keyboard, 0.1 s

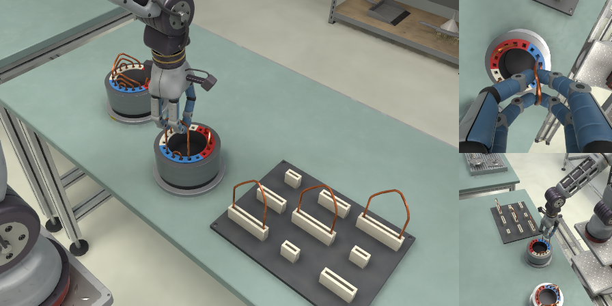R -104 605 695, 0 100 0, -36 0 -93, 0, tips 19 -7 146, 18 7 146, -18 7 146, -18 -7 146. Base. Camera 1636, 1 71 71, 100 -1 0

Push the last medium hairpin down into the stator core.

-
